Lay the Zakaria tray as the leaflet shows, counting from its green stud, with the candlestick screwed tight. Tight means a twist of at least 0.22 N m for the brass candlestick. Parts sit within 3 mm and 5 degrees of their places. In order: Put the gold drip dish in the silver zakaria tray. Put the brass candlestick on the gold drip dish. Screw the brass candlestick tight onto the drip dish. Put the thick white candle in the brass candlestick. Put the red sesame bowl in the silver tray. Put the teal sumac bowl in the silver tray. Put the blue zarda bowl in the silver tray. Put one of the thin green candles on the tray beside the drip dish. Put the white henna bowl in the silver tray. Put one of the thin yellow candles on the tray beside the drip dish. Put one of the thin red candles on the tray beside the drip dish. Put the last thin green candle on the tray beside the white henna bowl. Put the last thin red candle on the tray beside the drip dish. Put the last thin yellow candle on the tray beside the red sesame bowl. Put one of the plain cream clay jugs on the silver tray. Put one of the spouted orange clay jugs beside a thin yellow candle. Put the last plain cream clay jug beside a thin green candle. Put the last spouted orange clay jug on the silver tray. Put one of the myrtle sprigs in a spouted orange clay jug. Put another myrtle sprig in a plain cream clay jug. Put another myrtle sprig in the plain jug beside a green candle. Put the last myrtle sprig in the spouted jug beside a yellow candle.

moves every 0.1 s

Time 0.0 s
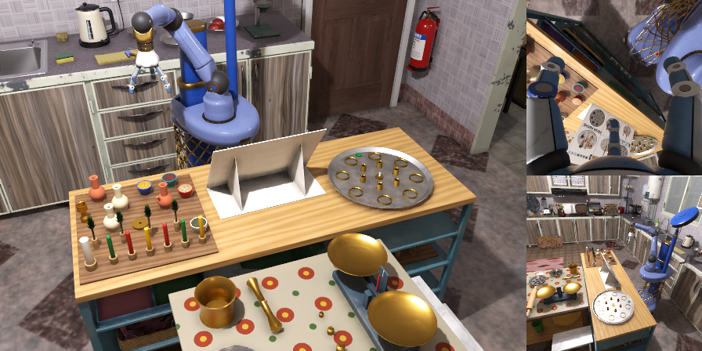C536 R389719697499600499583501556142t500418647i571541647m429541647e401681774

hold
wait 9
R500498500
R500492500e500492500
R500484500e500483500
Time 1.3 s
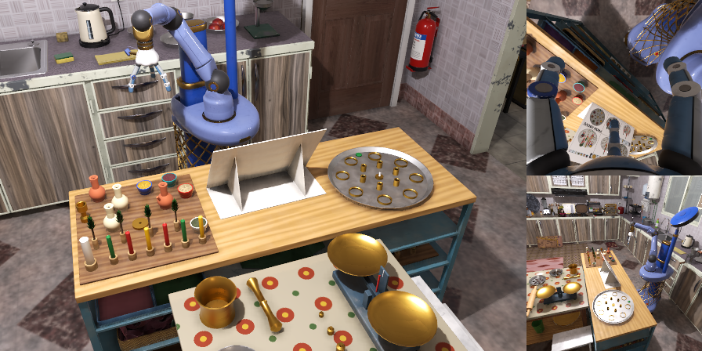C536 R389717697499600499583501556142t500418647i571541647m429541647e401680774

R500478500e500478500
R500474500e501478499
R500474500e501479498
R500478500e500480499
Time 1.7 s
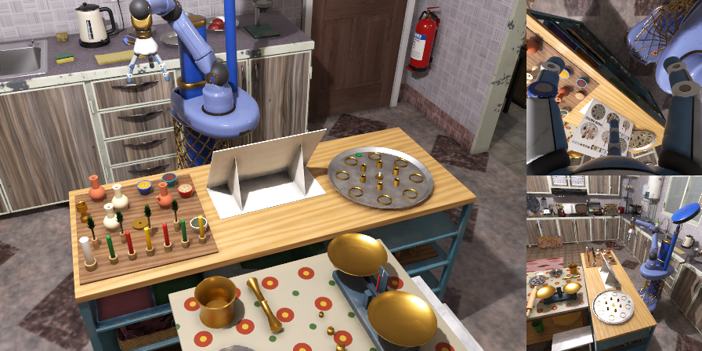C536 R389706697499600499583501556142t500418647i571541647m429541647e402671773

R500480500e500480500
R500481500e500480501
R500481500e500480500
R500480500e500480500
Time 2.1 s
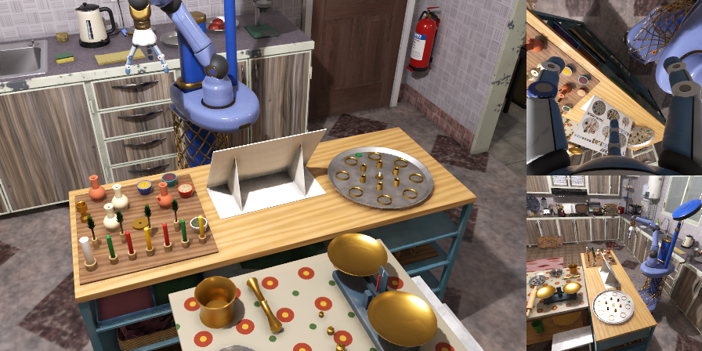C536 R389698697499600499583501556142t500418647i571541647m429541647e402662774

R500480500e500480500
R501483500e499480501
R500489500e498483502
R500495500
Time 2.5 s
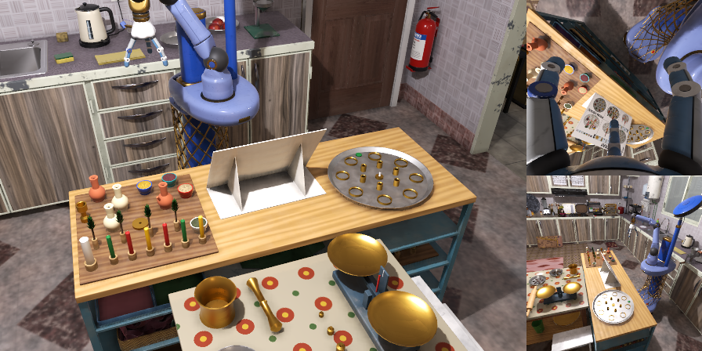C536 R389691697499600499583501556142t500418647i571541647m429541647e401654774

R500499500
hold
hold
hold
B503496496
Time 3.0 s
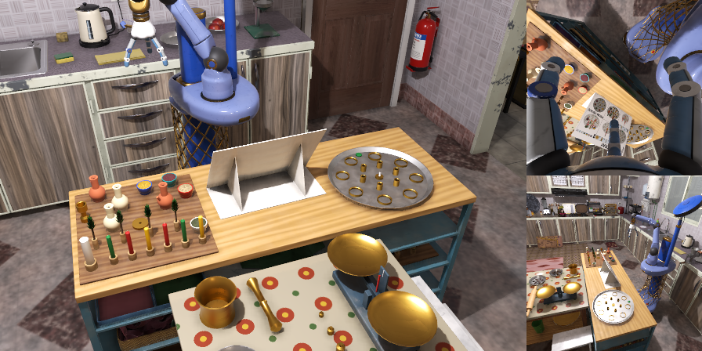C536 R389692697499600499583501556142t500418647i571541647m429541647e401653774

B510487487
B519476477
B526467467
B531459459
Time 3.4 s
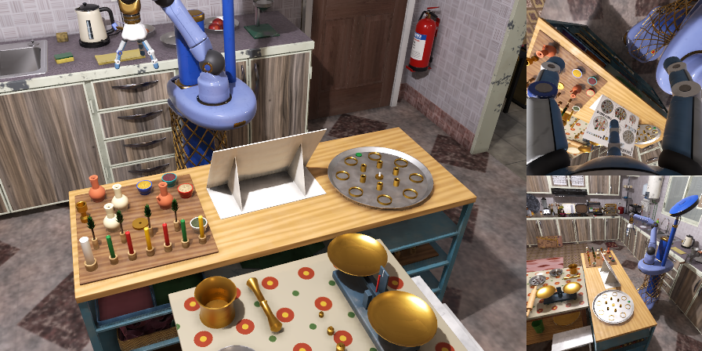C536 R380691689499600499586501550142t500418647i571541647m429541647e397653765

B534454455
B536452454
B534455456
B531459460
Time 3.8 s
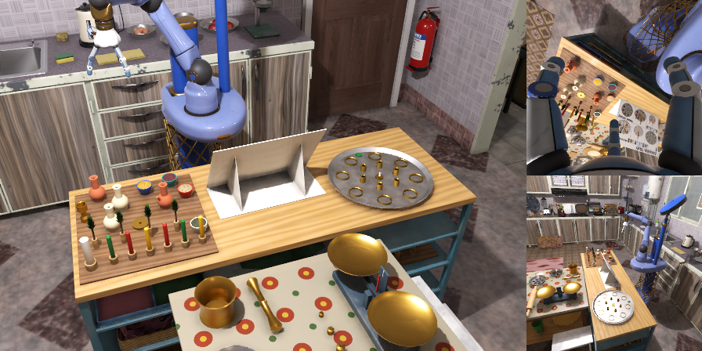C536 R359692674499600500592501538142t500418647i571541647m429541647e386653748

B525467468
B517478478
B508489489
hold
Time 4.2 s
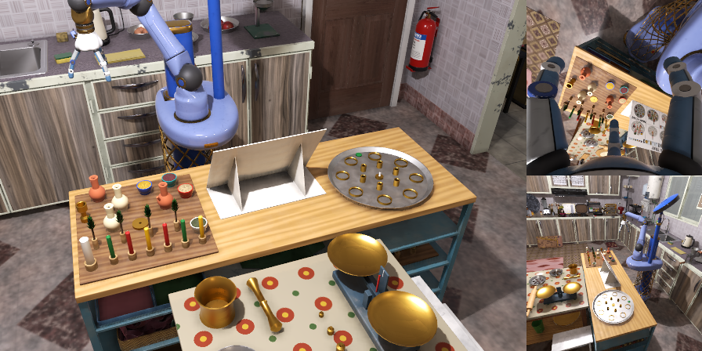C536 R347692668499600500595501532142t500418647i571541647m429541647e379653739

hold
hold
hold
hold
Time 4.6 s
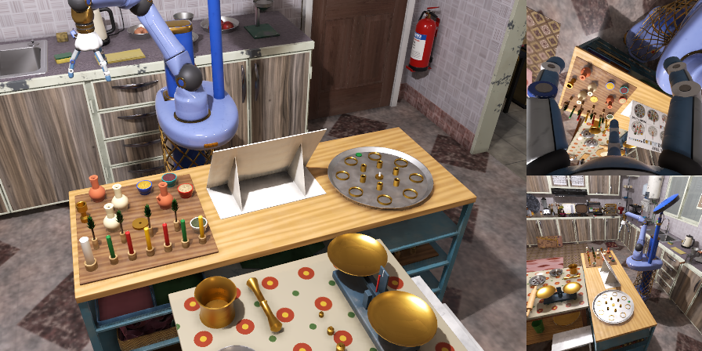C536 R347692668499600500595501532142t500418647i571541647m429541647e379653739

R504504492500502500500t500502500i499499500m501499500
R508509483500503500500t500507500i494497500m506497500
R513515473500505500500t500512500i490494500m510494500
R516519467500507500500t500511500i490495500m510495500
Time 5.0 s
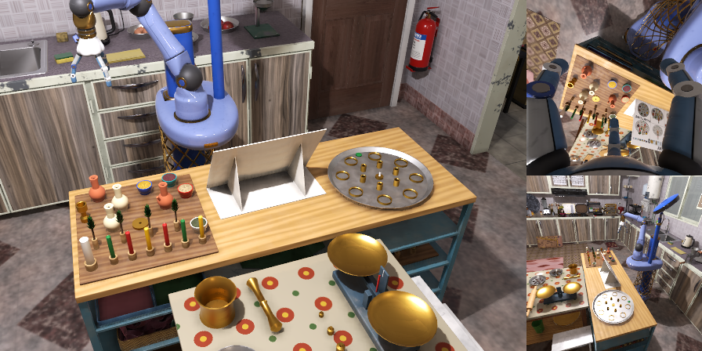C536 R350695662499600500596501528134t500425647i565537647m435537647e379653735

R518523462500508500500t500509500i491495500m509495500
R519525459500508500500t500506500i491495500m509495500
R519527460499509500500t500505500i491494500m509494500
R519529461499509500500t500505500i491495500m509495500
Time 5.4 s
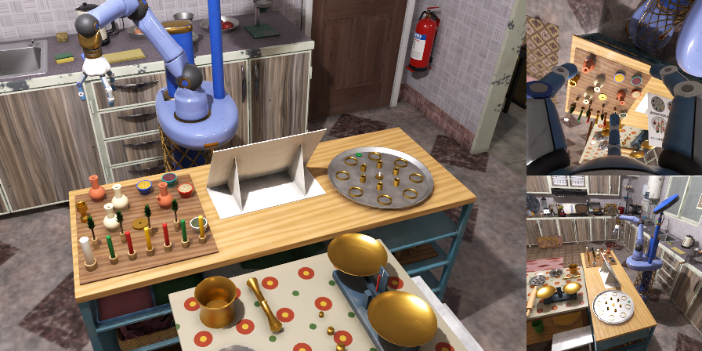C536 R358706645500600501599500515109t500435647i553531647m447531647e377653723

R519530462499508500500t500506500i491495500m509495500
R519532461499508501500t500507500i490495500m510495500
R518533462499509501500t500508500i491494500m509494500
R517533463499509500500t500508500i496498500m504498500
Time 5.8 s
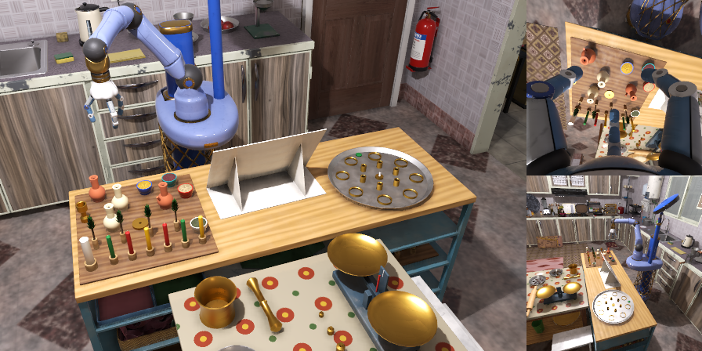C536 R366720628499600501600501503087t500443647i543525647m457525647e374657709

R517534464499509500500t500508500i496498500m504498500
R517536464499509500500t500508500
R517536465499509500500t500500499i494497499m506496499
R516537466499508500500t500509499i485491497m515491497
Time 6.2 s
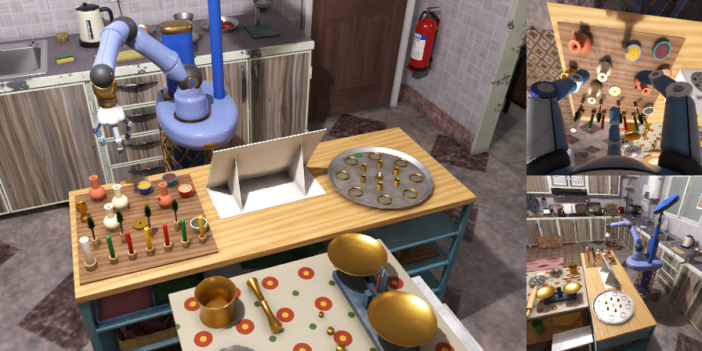C536 R372733615500600501600500491077t500452647i539523647m461523647e371665693

R516538467499508501500t500501500i499499500m501499500e503519466
R516539467499509501500t500503500i504502500m496502500e505520466
R516538467499509500500e505523466
R515539468499509500500
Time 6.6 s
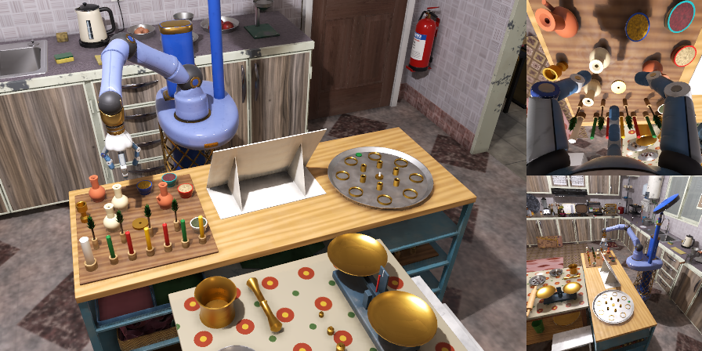C536 R379751599500600501597500477071t500455647i537522646m463521646e373674677

R515540469499509501500
R515541470499509501500
R514541470499508500500
R513540471499508500500
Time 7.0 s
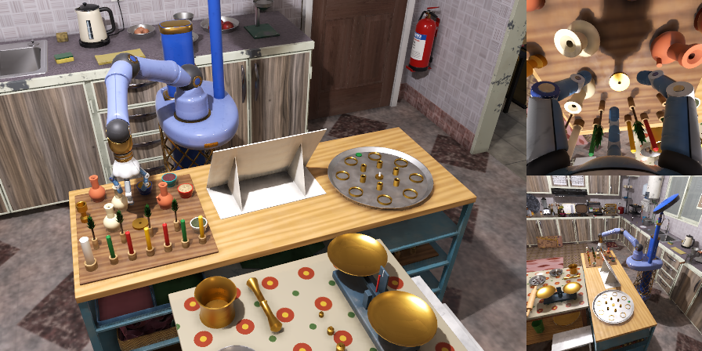C536 R386769585500600501593500464073t500455646i539522646m462522646e377688663

R512535475499507501500
R509528481498506501500
R505520489
R501513496
